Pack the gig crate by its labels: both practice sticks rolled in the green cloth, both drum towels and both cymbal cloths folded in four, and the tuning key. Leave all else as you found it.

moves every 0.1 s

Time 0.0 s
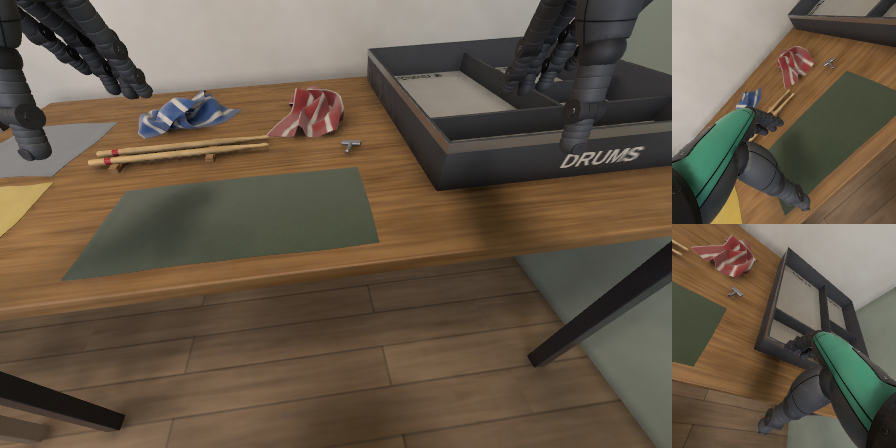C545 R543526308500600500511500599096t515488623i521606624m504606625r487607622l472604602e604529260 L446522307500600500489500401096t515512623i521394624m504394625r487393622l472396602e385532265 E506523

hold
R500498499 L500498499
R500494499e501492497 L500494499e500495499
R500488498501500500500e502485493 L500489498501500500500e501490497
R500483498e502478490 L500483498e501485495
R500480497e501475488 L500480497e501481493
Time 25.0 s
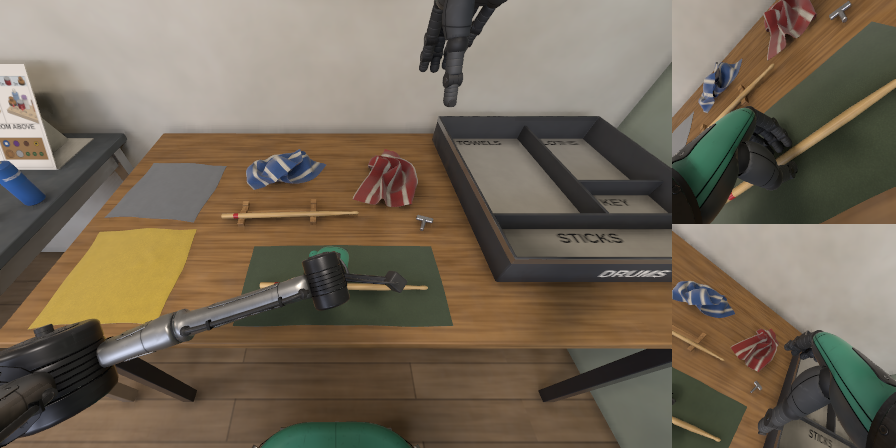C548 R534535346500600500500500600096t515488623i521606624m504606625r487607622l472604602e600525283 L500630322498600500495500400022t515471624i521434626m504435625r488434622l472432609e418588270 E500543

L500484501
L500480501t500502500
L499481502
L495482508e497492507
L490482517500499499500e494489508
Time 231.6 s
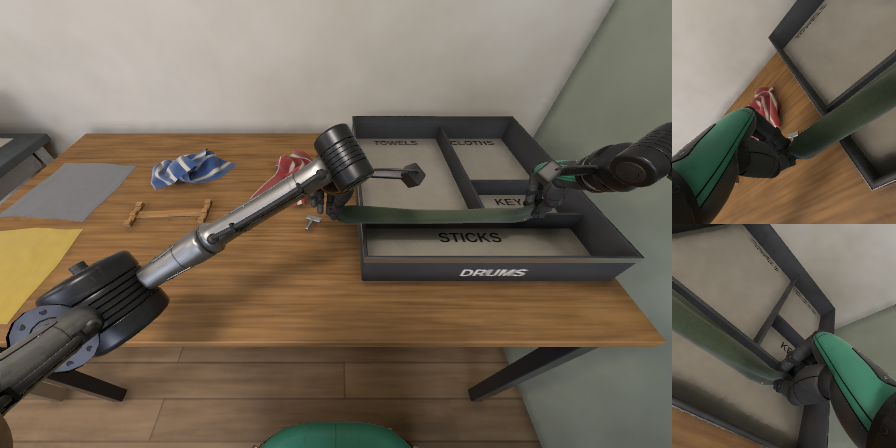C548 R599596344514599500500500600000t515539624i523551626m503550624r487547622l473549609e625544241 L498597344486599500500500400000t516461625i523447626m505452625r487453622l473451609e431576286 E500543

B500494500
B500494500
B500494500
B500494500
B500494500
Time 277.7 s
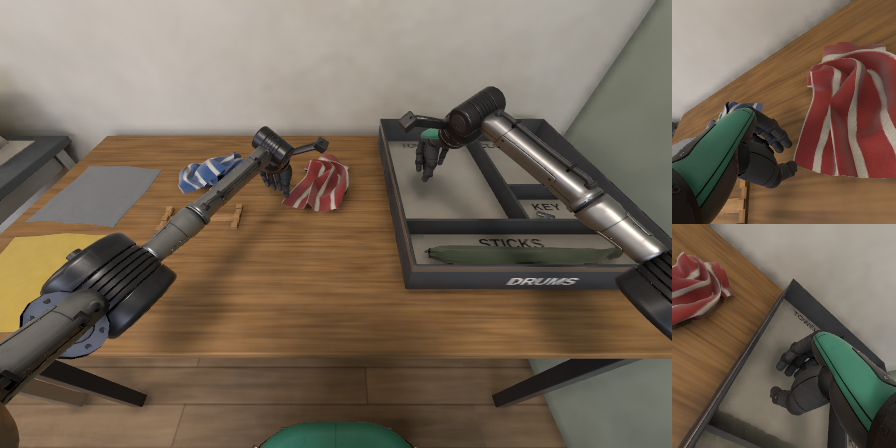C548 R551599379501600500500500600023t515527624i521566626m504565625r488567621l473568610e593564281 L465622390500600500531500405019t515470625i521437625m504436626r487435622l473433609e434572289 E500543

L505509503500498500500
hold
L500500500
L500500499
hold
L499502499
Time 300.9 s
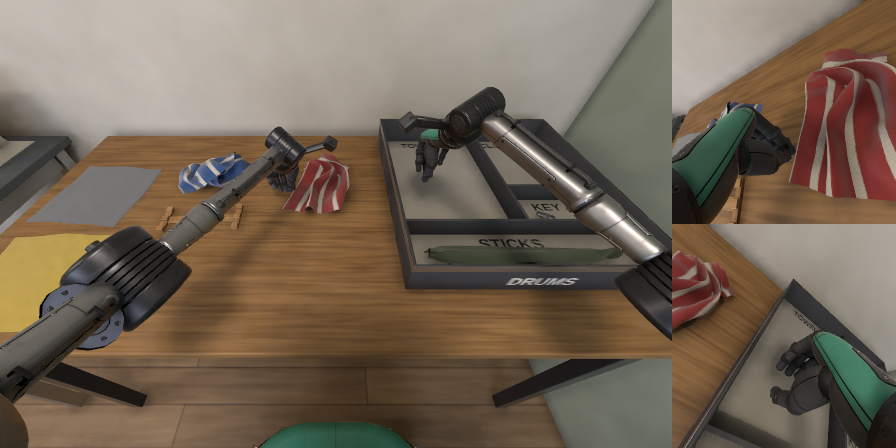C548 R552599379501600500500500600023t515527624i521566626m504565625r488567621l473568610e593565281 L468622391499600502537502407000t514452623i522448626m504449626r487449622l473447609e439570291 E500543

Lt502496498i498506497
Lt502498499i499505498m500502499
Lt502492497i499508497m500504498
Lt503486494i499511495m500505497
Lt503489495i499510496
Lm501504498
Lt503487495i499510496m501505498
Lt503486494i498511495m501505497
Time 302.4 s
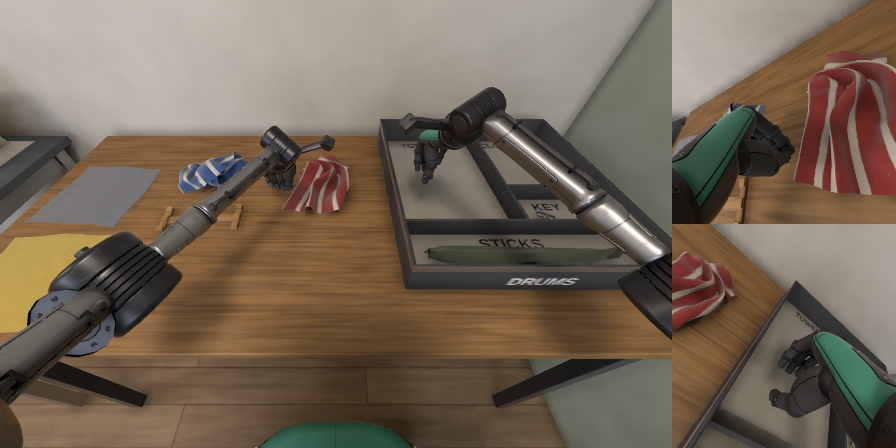C548 R550599377501600500496500600035t515522624i521572625m504572625r488572621l473575610e593565281 L466619390499600504534504406000t514452622i521446626m504446626r487444622l472442610e435572289 E500543

R490496486500488497500 L478476482505507500500t502524502i501482500m500476501r500483500l500481500e457509485
R488497487500488497500 L478477482505507499500t501525502i500482500m500484500r500484499l501488499
R487499489500487497500 L479479483505508498500i500489499m500491499l501492499
R486499492500487497500 L480481483506508498500t500507500l501495499
R485499494501487497500 L479481484506507497500r500498500
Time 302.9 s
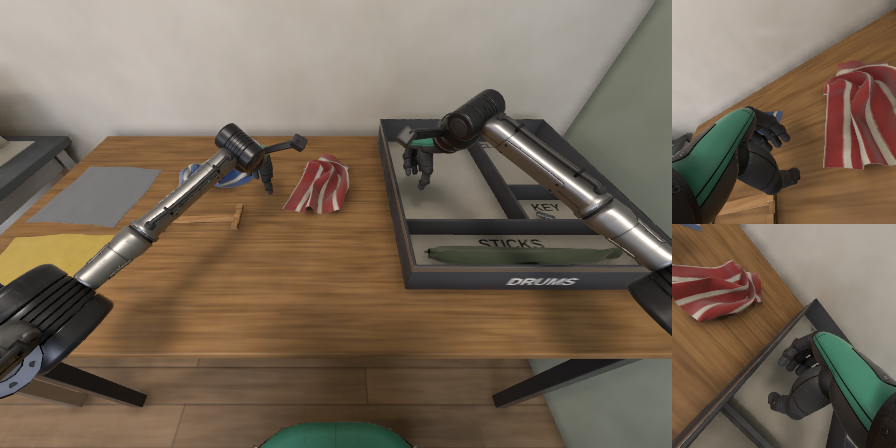C548 R545598372507600501474500597039t515520624i521574625m504574625r488574621l473577610e595565279 L456608382502599515522514403039t515480625i521426625m504426625r487426621l473424609e415576281 E500543

R482499496501487497500 L478482484507507496500l500499500
R480500497501487497500e496497505 L476482485508507496500
R477501499502486496500 L474484485508507495500
R473501500502486496500 L473486485509507493500
R470503501502485496500 L473488484509507492500
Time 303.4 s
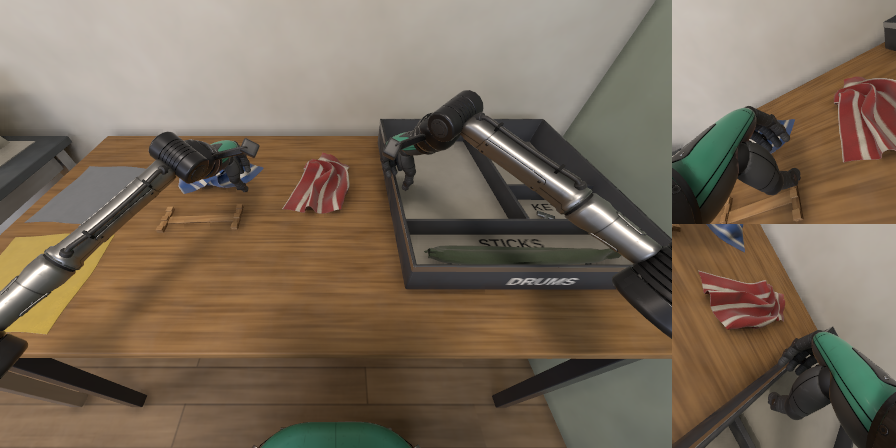C548 R533598372512599506452500588039t515520624i521574625m504574625r488575621l473577610e592564282 L444600375514595528513526404040t515481625i521426625m504426625r487425621l473423609e398575267 E500543

R468504502503485496500 L473488483510507491500
R467506502503485496500 L473487483510506489500e467484463
R464506501504485496500 L473489482510506488500
R463506501504485496500 L474489483510505488500
R464507501504485496500 L477491484510505487500
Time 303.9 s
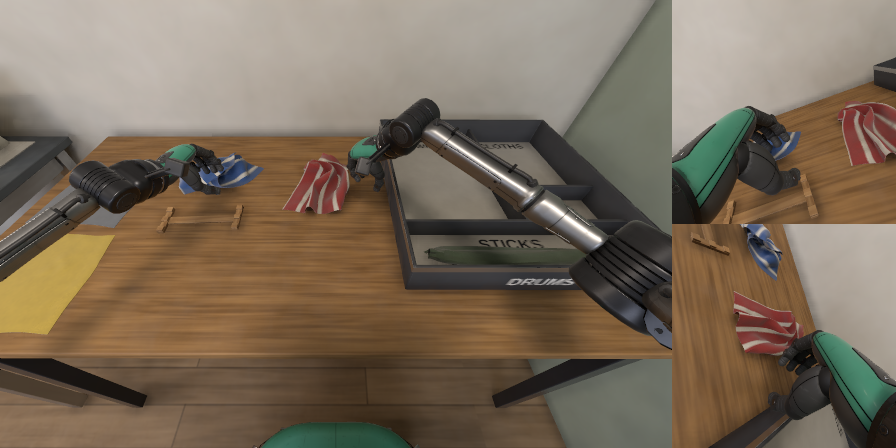C548 R516601373517597516431500572039t515520624i521574625m504574625r488575621l473577610e583565287 L432594367534584542509541409040t515481625i521426625m504426625r487425621l473423609e382568249 E500543

R466508502504486497500 L481491485510504486500
R467508502504486497500 L485492486509503486500
R469508501504486497500 L489491487508503487500
R473508502504486498500 L492490487508502487500
R476510502504487498500 L493490487507502486500
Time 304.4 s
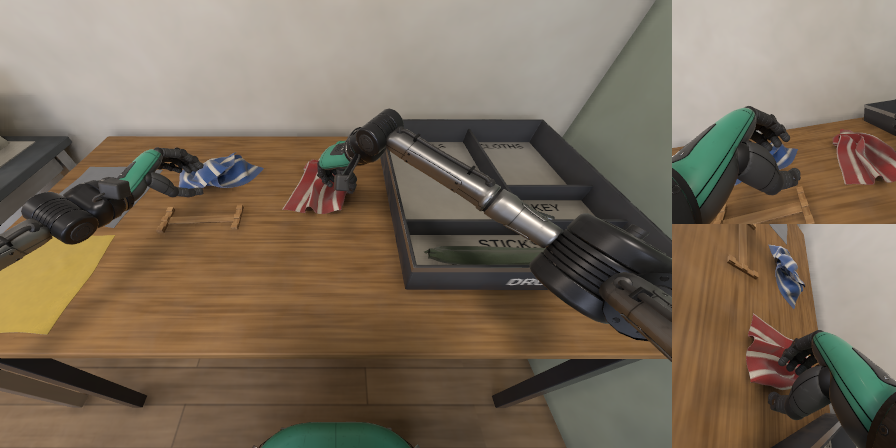C548 R501606375517595526415500553039t515520624i521574625m504574625r488575621l473577610e573565291 L426588360554567551516552416040t515481625i521426625m504426625r487425621l473423609e376560237 E500543

R477511504504487498500 L494491488507501486500
R476512505504487499500 L494491490506501486500
R476514505504487499500 L496493490506500485500
R477516505504488499500 L496493490505499485500
R478518506504488499500 L498493489504498485500
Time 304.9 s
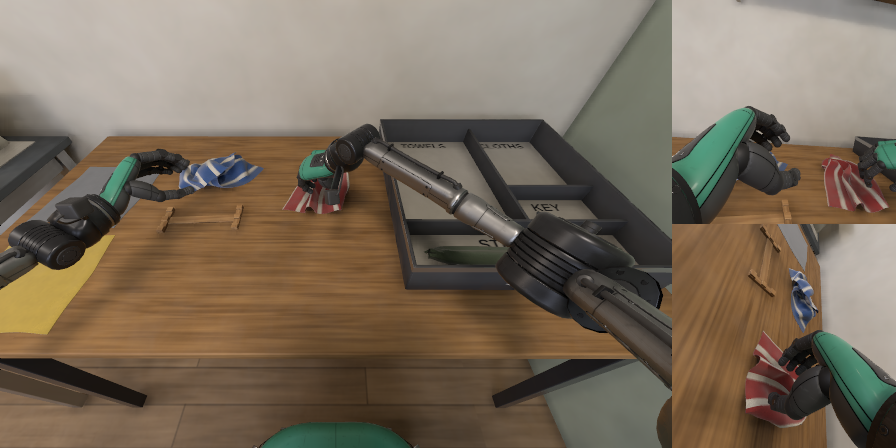C548 R490612377513593535406500535039t515520624i521574625m504574625r488575621l473577610e563566292 L424584356567548556528554421040t515481625i521426625m504426625r487425621l473423609e375560231 E500543

R479520508504488499500 L498492490504498485500
R479521508504488499500 L499492491503498485500
R482518508503489499500 L499494492502498486500
R489510505 L500496495501498491500
hold
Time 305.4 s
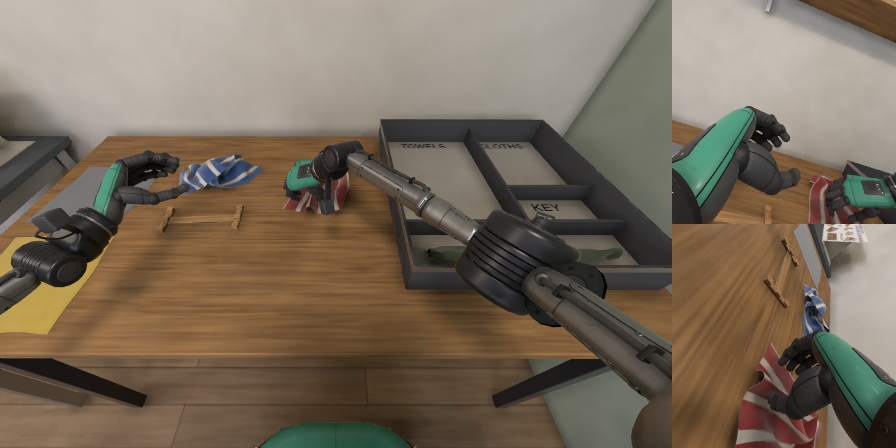C548 R480621382508591541402501517039t515520624i521574625m504574625r488575621l473577610e550566293 L424580352574529561543549425040t515481625i521426625m504426625r487425621l473423609e378566225 E500543

R501500500501500501500
hold
hold
R500502500 L500500500
R500506501
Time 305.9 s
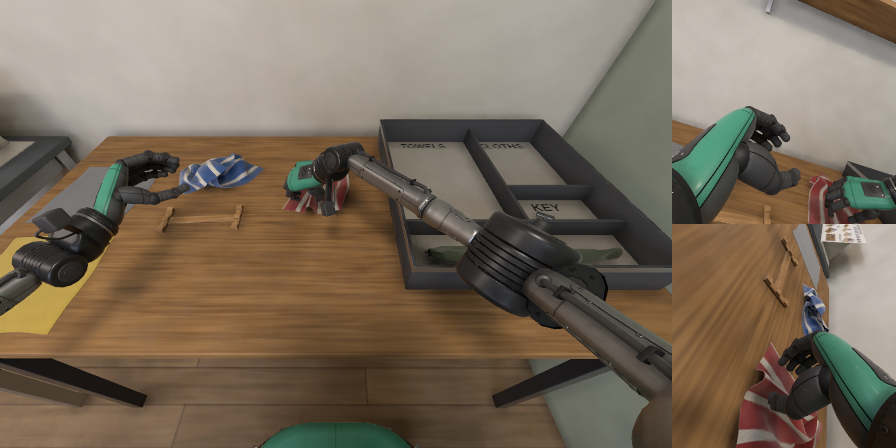C548 R481622382507591542402500517039t515520624i521574625m504574625r488575621l473577610e550566293 L424580352574529561543550425040t515481625i521426625m504426625r487425621l473423609e378567225 E500543

R500508501
R500508501
R500508501
R501509501
R501509502
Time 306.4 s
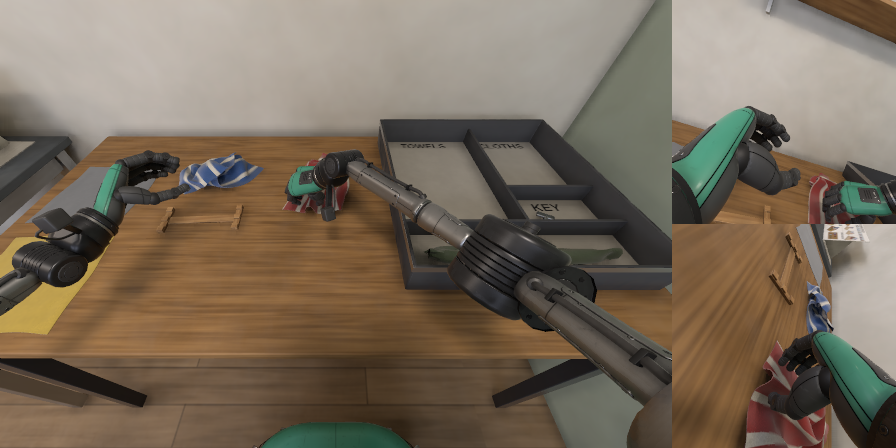C548 R481626382507591542402500518039t515520624i521574625m504574625r488575621l473577610e548567292 L424580352574529561543550425040t515481625i521426625m504426625r487425621l473423609e378567225 E500543

R500509502
R499508501
R500507501e497497502
hold
R501501501
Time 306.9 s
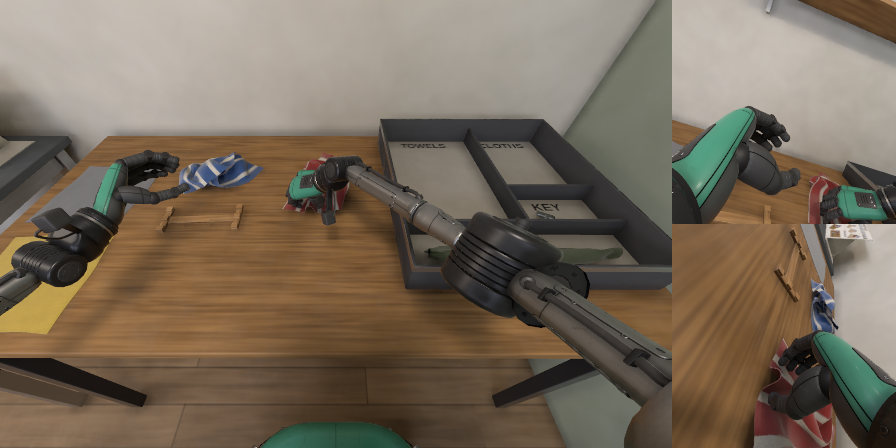C548 R481629383507591542402500518039t515520624i521574625m504574625r488575621l473577610e545566292 L424580352574529561543550425040t515481625i521426625m504426625r487425621l473423609e378566224 E500543

hold
hold
Rt500505500i500497500m500495500r500495500l500497500
hold
Rt500505500i500497500m500495500r500495500l500497500
Rt500504500i500497500m500495500r500495500l500497500
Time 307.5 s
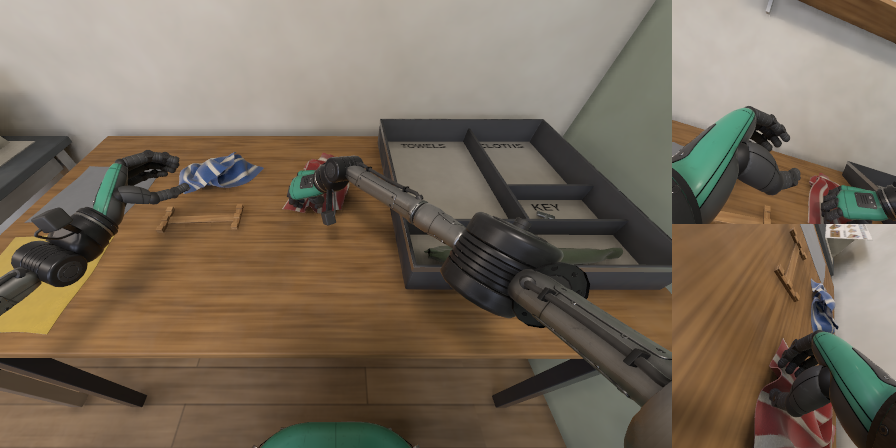C548 R481629383507591542402500518030t515525624i521571625m504569625r488569621l473574610e545566292 L424580352574529561543550425040t515481625i521426625m504426625r487425621l473423609e378566224 E500543

Rt500503500i500497500m500495500r500495500l500497500
Rt500503500i500497500m500495500r500495500l500496500
Rt500504500i500497500m500495500r500495500l500495500
Ri500497500m500495500r500495500l500495500
Rt500504500i500497500m500495500r500495500l500494500
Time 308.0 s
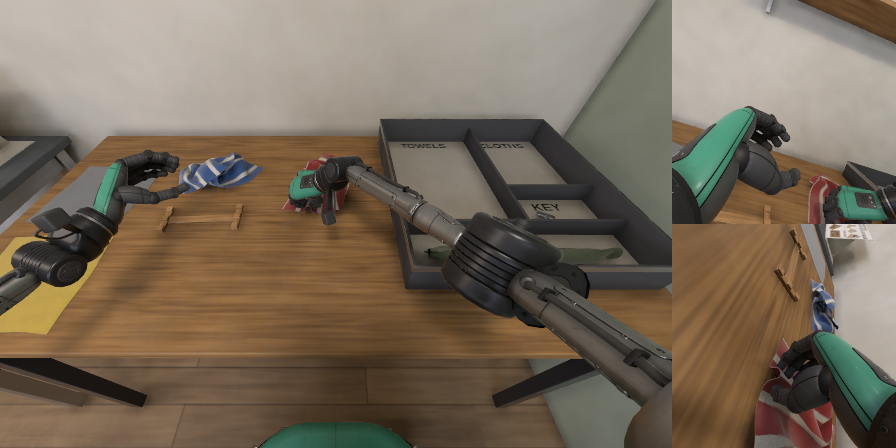C548 R481629383507591542402500518019t515530624i521566625m504561625r488561622l473567610e545566292 L424580352574529561543550425040t515481625i521426625m504426625r487425621l473423609e378566225 E500543

Rt500504500i500497500m500495500r500495500l500494500
Rt500504500i500497501m500495500r500495500l500494500
Rt500504500i500497501m500495500r500495500l500494500
Rt500504500i500495500m500495500r500495500l500494500
Rt500504500i500494500m500495500r500495500l500494499
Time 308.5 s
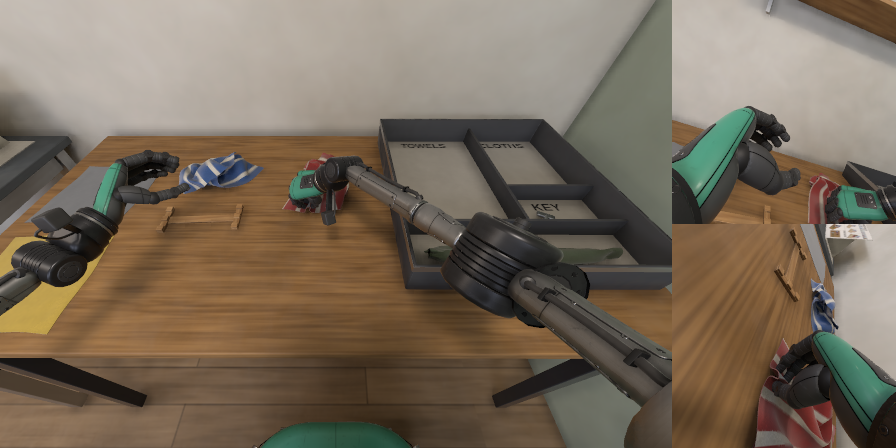C548 R481629383507591542402500518005t515536624i521560626m504553626r488553622l472556610e545566292 L424580352574529561543550425040t515481625i521426625m504426625r487425621l473423609e378566225 E500543

Rt500504500i500494500m500494500r500495500l500494499
Rt500504500i500494500m500495500r500495500l500494500
Rt500505500i500493499
Rt500506500i500493499
Rt500508500i500493499
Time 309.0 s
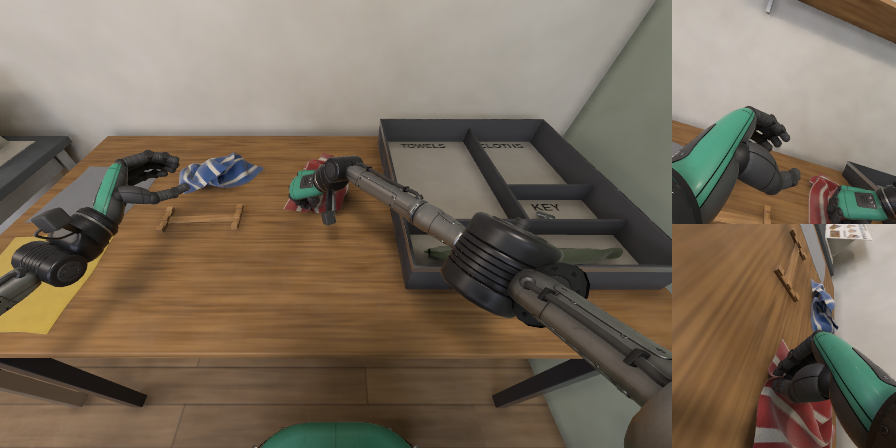C548 R481629383507591542402500518000t515538626i521553626m503549627r488547622l472550609e545566292 L424580352574529561543550425040t515481625i521426625m504426625r487425621l473423609e378566225 E500543

Rt500505499i500495499
Rt501514495i499492497m501495497
Rt502524492i499487495m501493496
Rt503530489i498484494m501491495
hold
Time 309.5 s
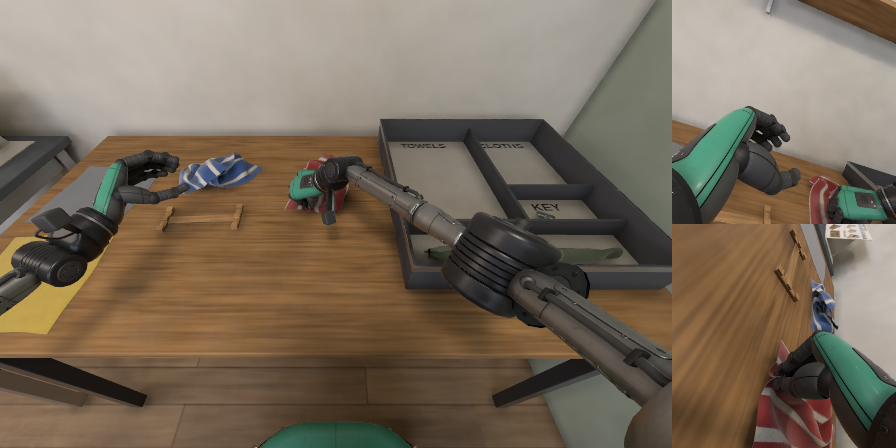C548 R481629383507591542402500518000t513540626i518552626m503549627r488547622l472549609e545566293 L424580352574529561543550425040t515481625i521426625m504426625r487425621l473423609e378566225 E500543

R500498500
R500492500
R500486499
R500484498
R501485498
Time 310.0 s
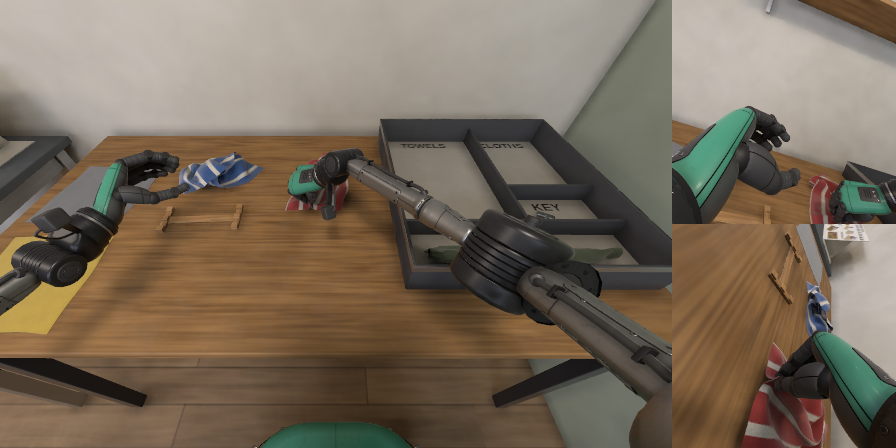C548 R481624382507591542402500518000t512540626i517552626m502549627r488547622l472549609e548565293 L424580352574529561543550425040t515481625i521426625m504426625r487425621l473423609e378566225 E500543

R500485498
R500485498
R500484498
R501484499
R500484499
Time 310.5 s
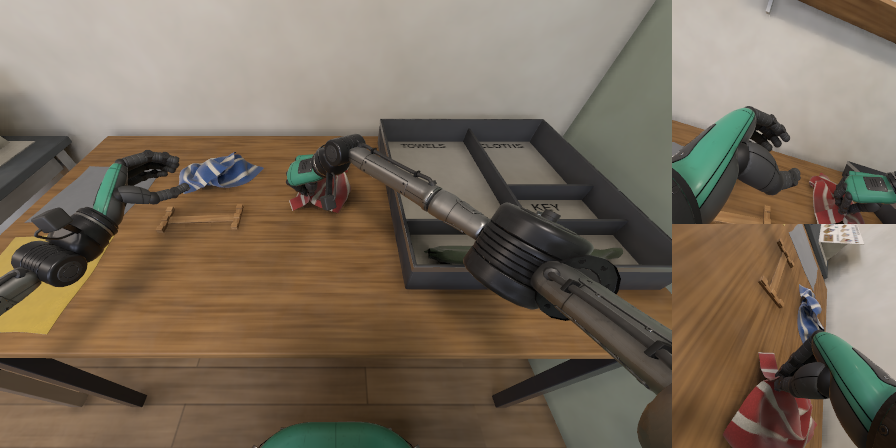C548 R481616382507591542402500518000t512540626i517552626m502549627r488547622l472549609e552564294 L424580352574529561543550425040t515481625i521426625m504426625r487425621l473423609e378566225 E500543

R500487499
R500492499
hold
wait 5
R500498500
R500489500499500500500
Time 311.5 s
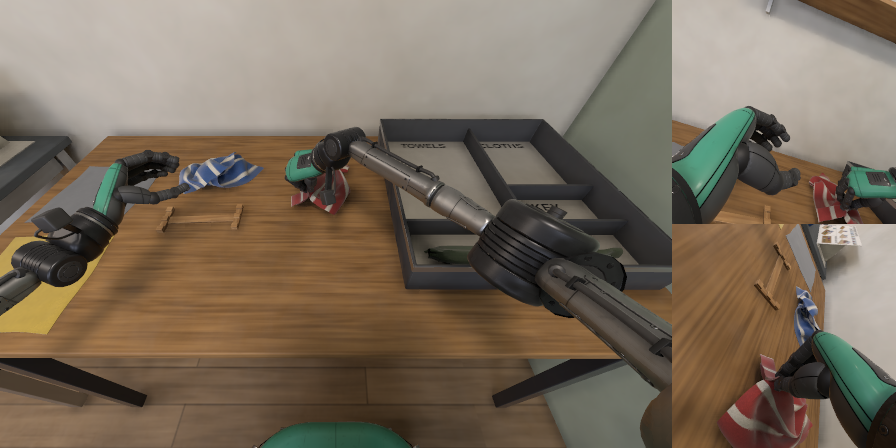C548 R481614381507591542402500518000t512540626i517552626m502549627r488547622l472549609e553563294 L424580352574529561543550425040t515481625i521426625m504426625r487425621l473423609e378566225 E500543

R500478500498500500500
R501471499497501500500
R501470497497501500500
R501469498496501501500
R500470498496501501500
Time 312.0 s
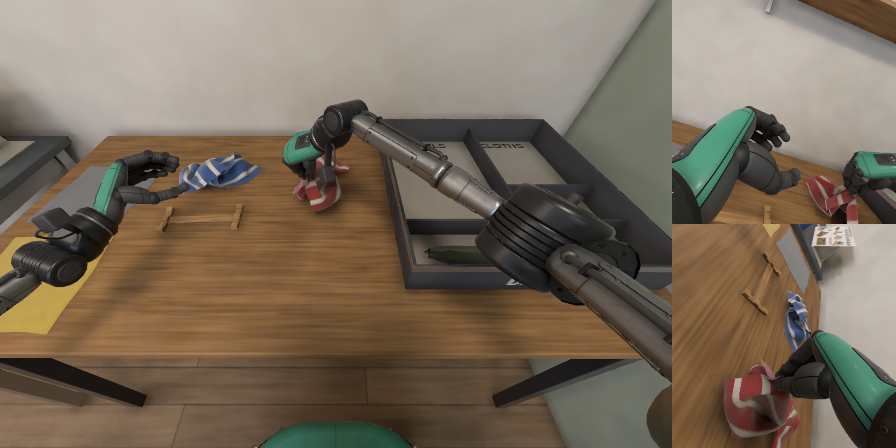C548 R481602381507592538402500518000t512540626i517552626m502549627r488547622l472549609e555558296 L424580352574529561543550425040t515481625i521426625m504426625r487425621l473423609e378566225 E500543

R500470499496501501500
R500469498496501500500
R500468498496501501500e500482505
R500468497496501501500
R501468496496502501500
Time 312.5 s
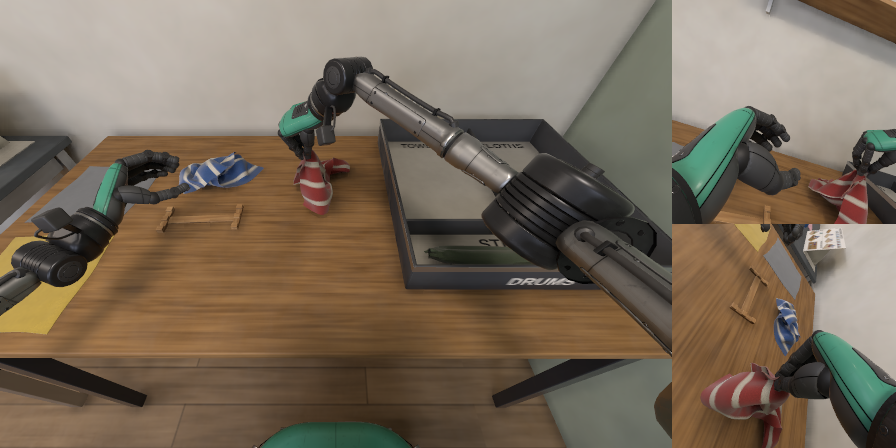C548 R481586380506595531402500520000t512540626i517552626m502549627r488547622l472549609e555550299 L424580352574529561543550425040t515481625i521426625m504426625r487425621l473423609e378566225 E500543

R500468495496502501500
R500468494495502501500
R499468493495502501500
R500467493495502501500
R500467492495502501500
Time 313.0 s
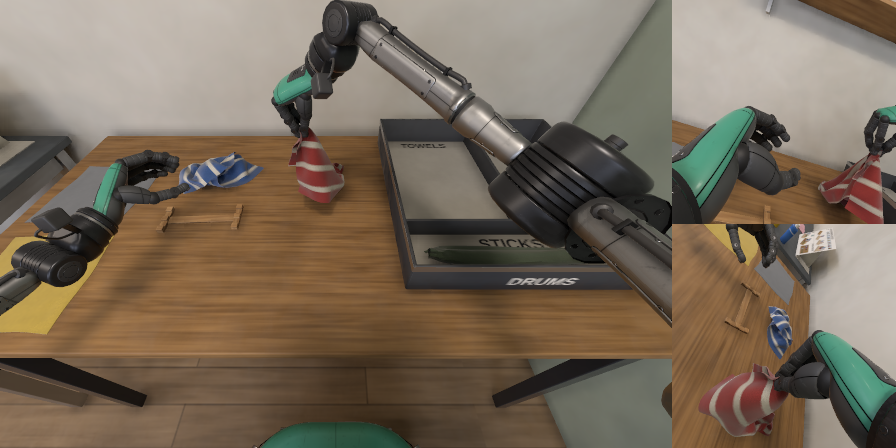C548 R481570376505597523403500524000t512540626i517552626m502549627r488547622l472549609e554543300 L424580352574529561543550425040t515481625i521426625m504426625r487425621l473423609e378566224 E500543

R501467492495502501500
R501466492495503501500
R501465491494503501500
R501464490494503501500
R501464490494503502500
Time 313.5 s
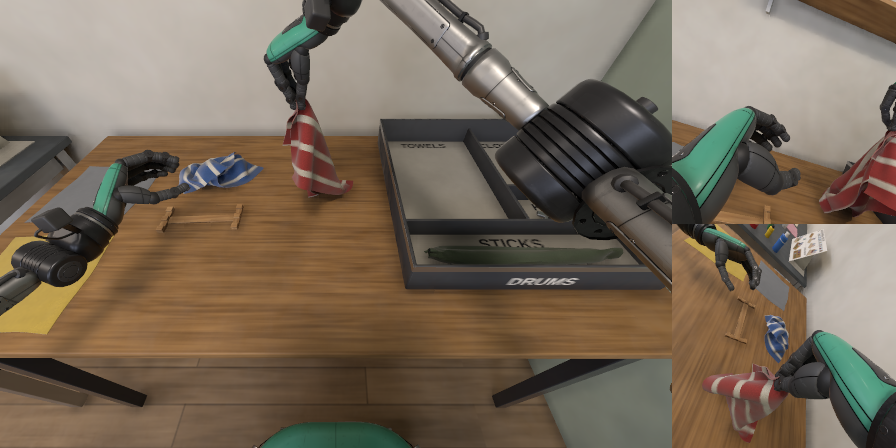C548 R481553372504599514404500528000t512540626i517552626m502549627r488547622l472549609e552534300 L424580352574529561543550425040t515481625i521426625m504426625r487425621l473423609e378566224 E500543

R500468490494503502500e497479499
R500479494
hold
hold
R500500500
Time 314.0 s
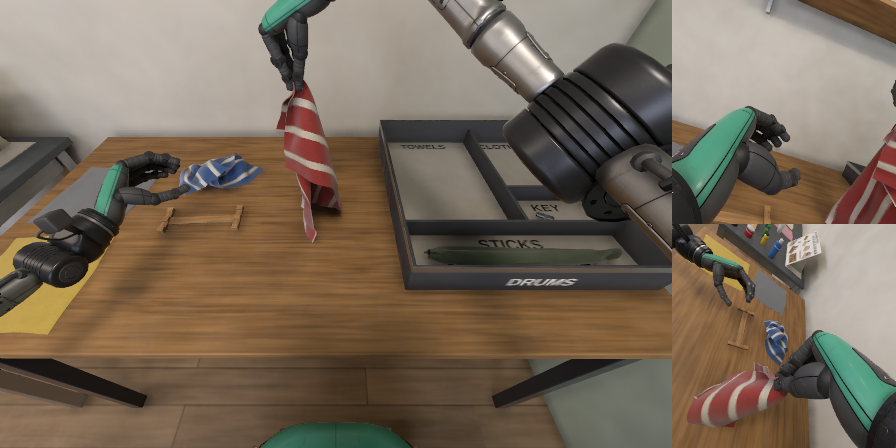C548 R481545369503600508405500531000t513540626i517552626m502549627r488547622l472549609e551529300 L424580352574529561543550425040t515481625i521426625m504426625r487425621l473423609e378567225 E500543

hold
hold
hold
hold
hold
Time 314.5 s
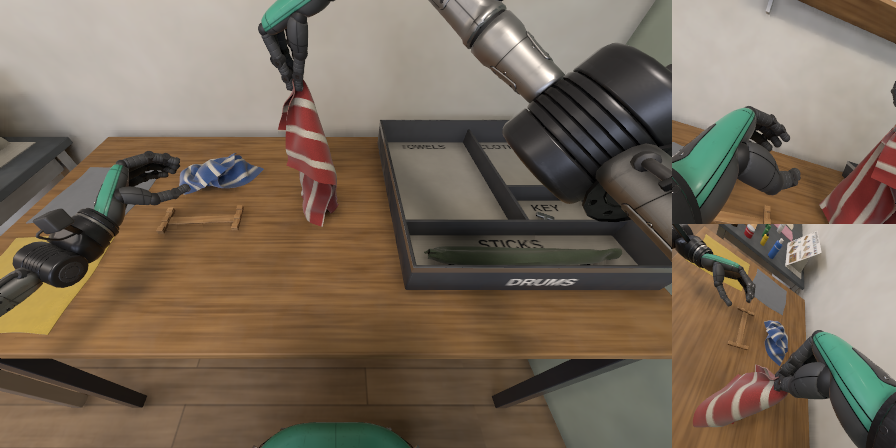C548 R481544369503600508405500531000t513539626i517552626m502549627r488547622l472549609e551529300 L424580352574529561543550425040t515481625i521426625m504426625r487425621l473423609e378567225 E500543

hold
hold
hold
hold
hold
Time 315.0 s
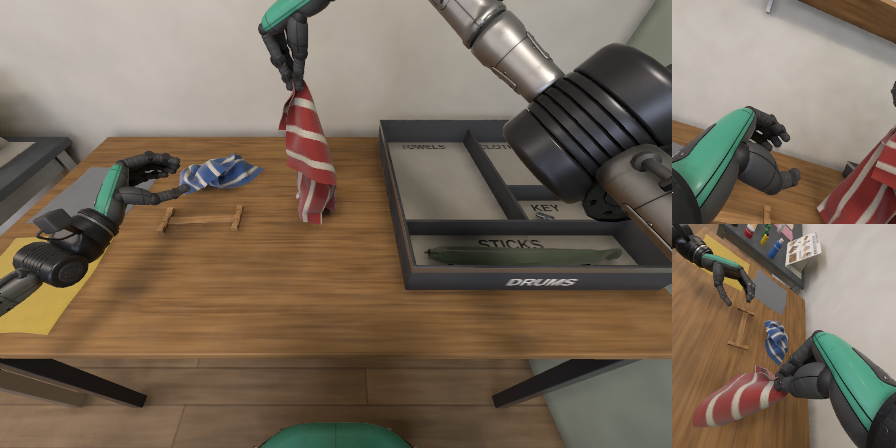C548 R481545369503600508405500531000t513539626i517552626m502549627r488547622l472549609e551529300 L424580352574529561543550425040t515481625i521426625m504426625r487425621l473423609e378567225 E500543

hold
hold
hold
hold
hold
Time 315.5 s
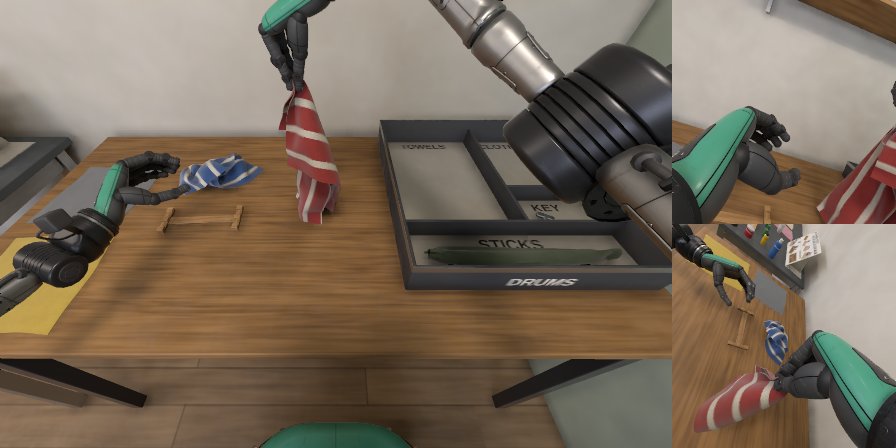C548 R481545369503600508405500531000t513539626i517552626m502549627r488547622l472549609e551529300 L424580352574529561543550425040t515481625i521426625m504426625r487425621l473423609e378567225 E500543

hold
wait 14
L505500506500505495500t500495500i500504500m500504500r500504500l500503500
L509501511499510490500i500505500m500505500r500505500l500505500
L509502513498512488500t500497500i500501500m500501500
L509502512496512488500t500491498i499504499m500502499
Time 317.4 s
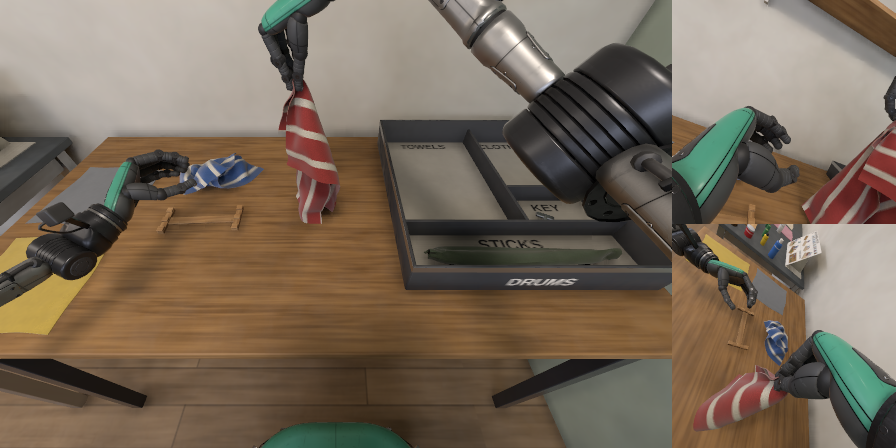C548 R481545369503600508405500531000t513539626i517552626m502549627r488547622l472549609e551529300 L427580355583521552540544420032t515476625i521429625m504429625r487430621l473428609e375560233 E500543

L510502511495511489500t500497499i500502500m500501500
L512501510495511490500t500492498i500505499m500503499
L514501510494511491500t500504501i500499501m500501501
L515500510493511491500
L515500510493510492500
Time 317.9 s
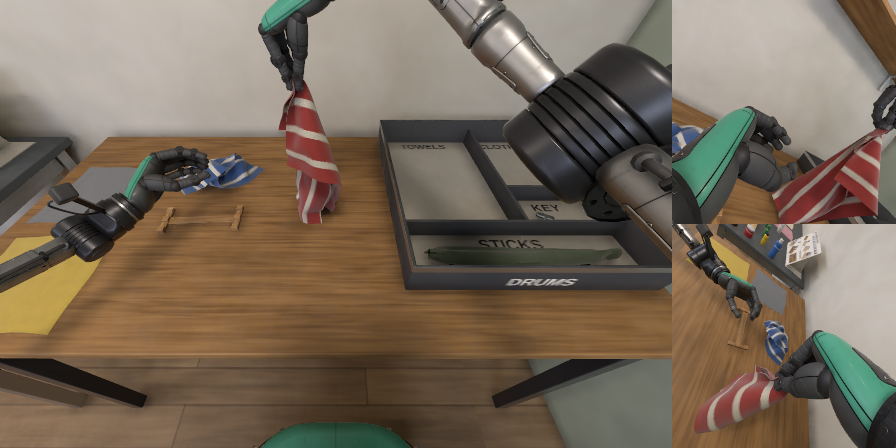C548 R481544369503600508405500531000t513539626i517552626m502549627r488547622l472549609e551529300 L433581359593510535531532410026t515472624i521432625m504431625r487430621l473428609e377560245 E500543

L515501510493510493500
L515501510493510495500
L516501509493510496500
L517501508493510496500
L519501507493510497500
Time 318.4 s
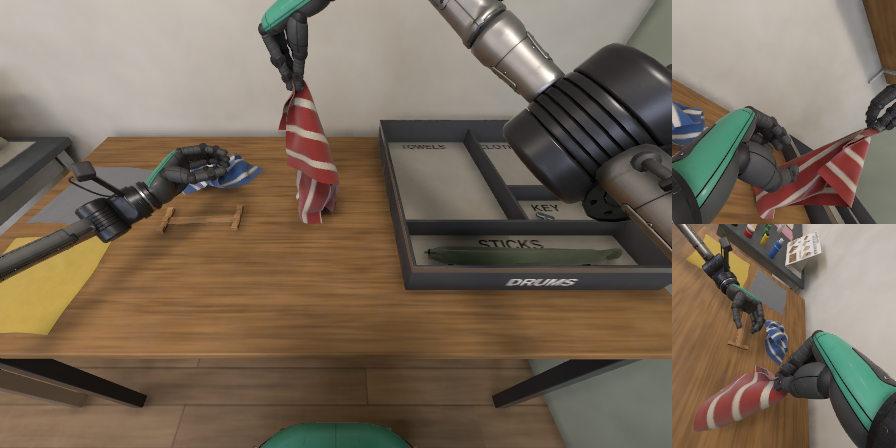C548 R481545369503600508405500531000t513539626i517552626m502549627r488547622l472549609e551529300 L442581364599503515515516402030t515475624i521431626m504431626r487430621l473428609e381561255 E500543

L520500506493509498500
L521499506494509498500
L522500506494509499500
L522500506494509500500
L523500505494509500500
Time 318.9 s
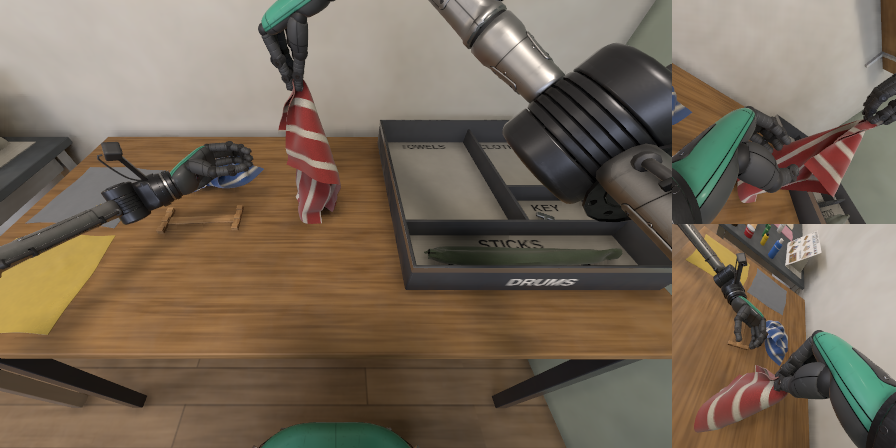C548 R481545369503600508405500531000t513539626i517552626m502549627r488547622l472549609e551529300 L453581366600500499499505400030t515475624i521431626m504431626r487430621l473428609e386560264 E500543

L522500504495509500500
L515500502
L506499501
hold
L499499500500500500500
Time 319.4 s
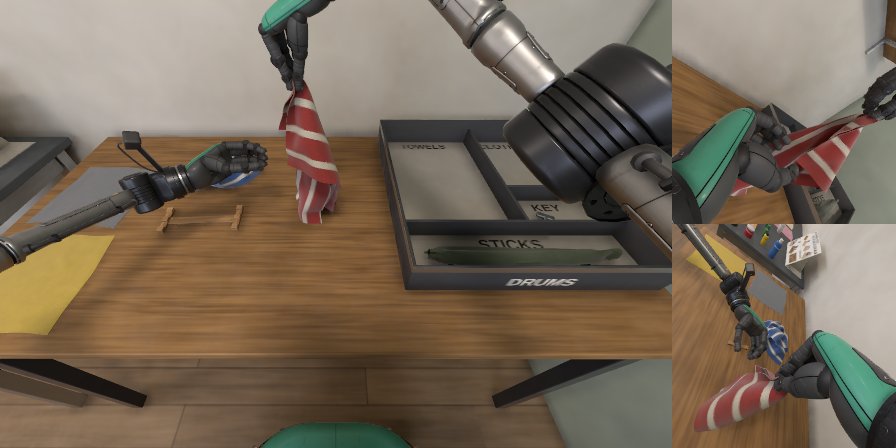C548 R481545369503600508405500531000t513539626i517552626m502549627r488547622l472549609e551529300 L459581367600500491491500400030t515475624i521431626m504431626r487430621l473428609e389560269 E500543

hold
hold
L506499500
L511499500
L514499500
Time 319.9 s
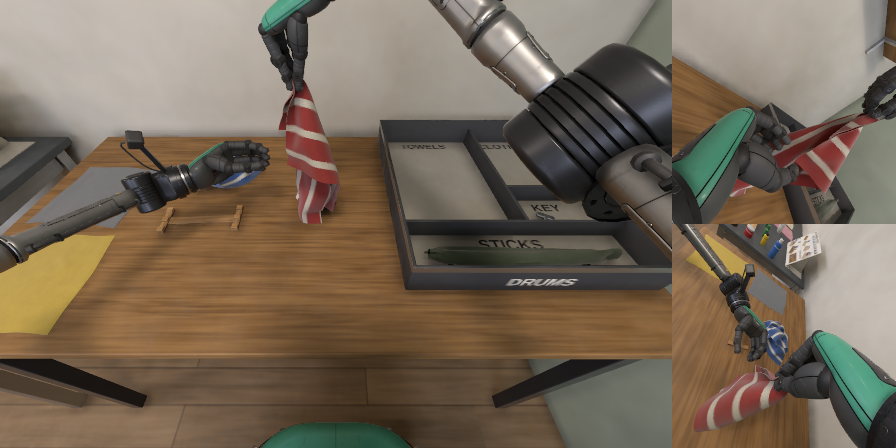C548 R481545369503600508405500531000t513539626i517552626m502549627r488547622l472549609e551529300 L461581367600500491491500400030t515475624i521431626m504431626r487430621l473428609e389560270 E500543

L514499500
L514500500
L514500499
L513499499
L514498499
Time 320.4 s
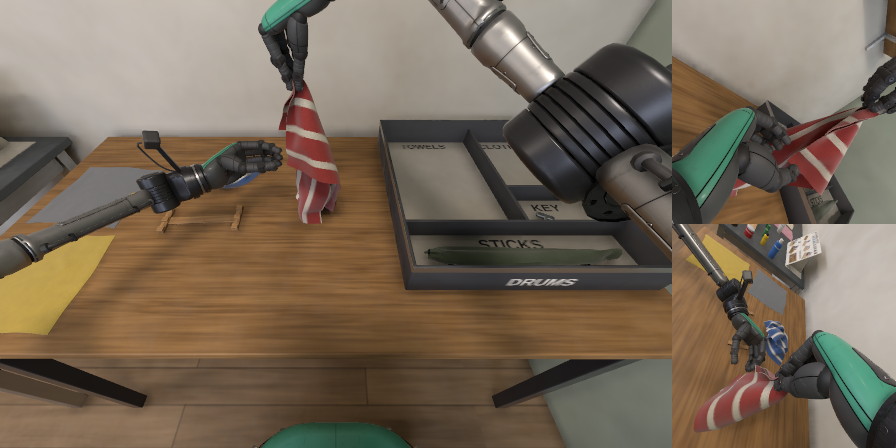C548 R481545369503600508405500531000t513539626i517552626m502549627r488547622l472549609e551529300 L467581367600500491491500400030t515475624i521431626m504431626r487430621l473428609e391561271 E500543

L514499499
L514499499
L514499499
L514499500
L509499500
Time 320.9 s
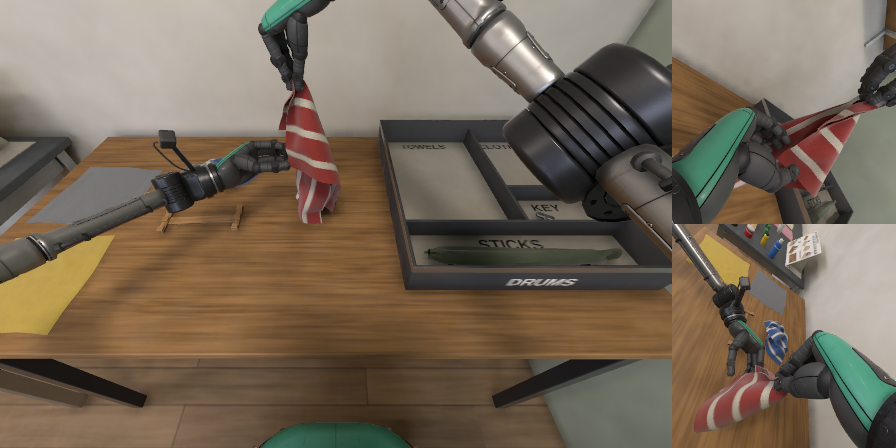C548 R481545369503600508405500531000t513539626i517552626m502549627r488547622l472549609e551529300 L474581367600500491491500400030t515475624i521431626m504431626r487430621l473428609e393562272 E500543

hold
hold
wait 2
Lt500497500i500504500m500504500r500502500l500503500
Lt500495500i500507500m500506500r500505500l500505500
Lt500495500i500507500m500506500l500505500
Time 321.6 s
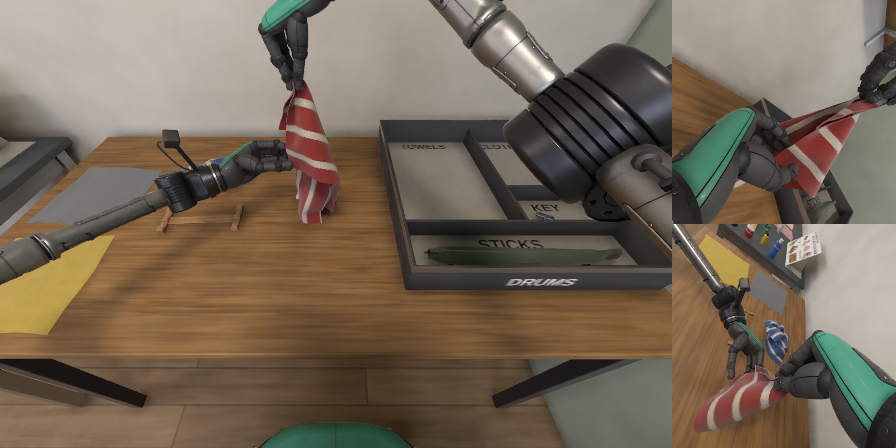C548 R481545369503600508405500531000t513539626i517552626m502549627r488547622l472549609e551529300 L475581367600500491491500400023t515473624i521434626m504434626r487433621l473431609e393562272 E500543

Lt500496500i500507499m500506499r500505500l500505500
Lt500496500i500507499m500506499r500505500l500505500
Lt500496500i500506500m500506500r500505500l500505500
Lt500496500i500504500m500505500r500505500l500505500
Lt500496500i500505500m500505500r500505500l500505500
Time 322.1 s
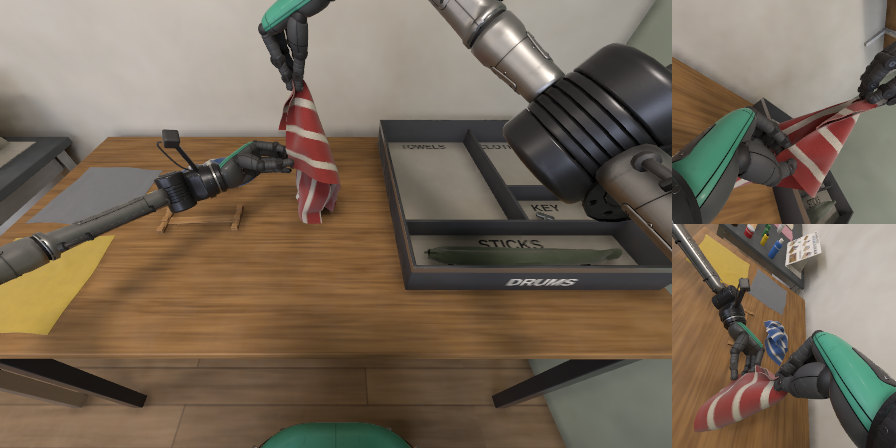C548 R481545369503600508405500531000t513539626i517552626m502549627r488547622l472549609e551529300 L475581367600500491491500400007t516466624i521444626m504444625r487441622l473439609e393562272 E500543

Lt499495500i500505500m500505500r500505500l500506500
Lt499495500i500504500m500504500r500505500l500506500
Lt500495500i500506499m500505500r500505500l500506500
Lt500494500m500505500r500505500l500506500
Lt500493500r500505500
